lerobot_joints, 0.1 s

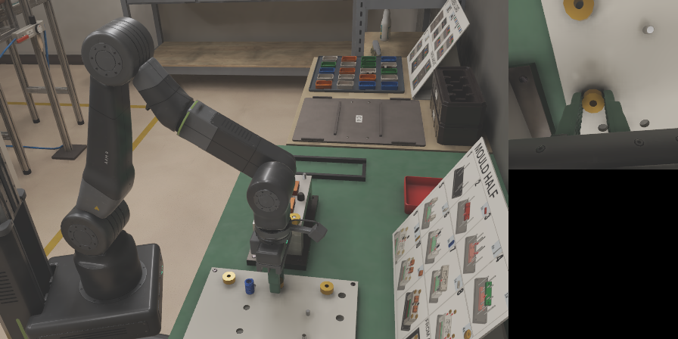R joints 22 27 93 0 59 0, 441 -226 15, 0 0 -100, -37 -93 0, 25. Torso joints 354. Camera 349 -964 742, 7 85 -53, 99 -13 -7
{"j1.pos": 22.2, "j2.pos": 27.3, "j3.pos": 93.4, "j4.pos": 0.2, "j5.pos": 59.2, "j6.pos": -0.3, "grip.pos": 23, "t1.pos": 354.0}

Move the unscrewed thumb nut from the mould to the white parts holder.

{"j1.pos": 22.3, "j2.pos": 27.3, "j3.pos": 93.5, "j4.pos": 0.4, "j5.pos": 59.0, "j6.pos": -0.6, "grip.pos": 33, "t1.pos": 354.1}
